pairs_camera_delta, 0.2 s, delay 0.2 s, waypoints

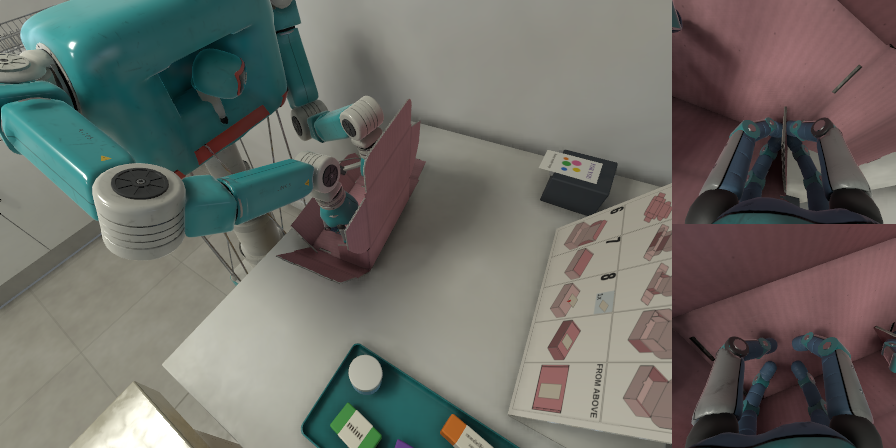R 36 14 753, 34 52 78, 94 -20 -28, 27, tips 0 -19 122, 21 0 123, 0 21 123, -22 0 123. L 129 -79 799, 36 65 67, -66 -34 67, 2, tips 0 9 120, 6 0 119, 0 -6 118, -11 0 122. Base. Camera 605, -11 -64 -76

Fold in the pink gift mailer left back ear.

R: position x=+1 y=+7 z=+6 rotation rx=+0.0 ry=-0.3 rz=+0.0 grip=+12 thumb thumb_x=+0 thumb_y=-12 thumb_z=+5 index index_x=+0 index_y=+0 index_z=+0 middle middle_x=+0 middle_y=+0 middle_z=-1 ring ring_x=+0 ring_y=+0 ring_z=+0 | L: position x=+2 y=+9 z=+13 rotation rx=+1.5 ry=-2.3 rz=+1.0 grip=-2 thumb thumb_x=+0 thumb_y=-5 thumb_z=-3 index index_x=-9 index_y=+0 index_z=-5 middle middle_x=+0 middle_y=+8 middle_z=-3 ring ring_x=+12 ring_y=+0 ring_z=-7 | base forward=+0 left=+0 turn_left=+0.0
